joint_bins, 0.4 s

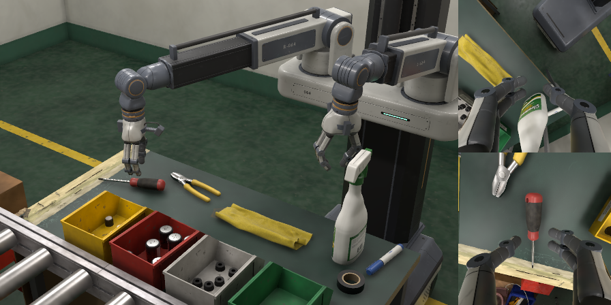R joints 21 88 237 0 -88 -44, 665 -404 77, 0 0 -100, 92 40 0, 43, tips 0 -30 145, 12 30 147, -12 29 147. L joints -7 100 25 4 -99 -37, 488 102 173, 1 -7 -100, -71 70 -5, 26, tips 0 22 145, 12 -21 146, -12 -21 146. Torso joints 571. Camera 1744 676 990, -70 -50 -50, -58 82 0

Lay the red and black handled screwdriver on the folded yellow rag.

129 114 128 128 142 124 87 128 128 128 128 128 128 128 128 128 128 128 128 128 128 128 52 128 128 128 128 128 128 128 128 128 128
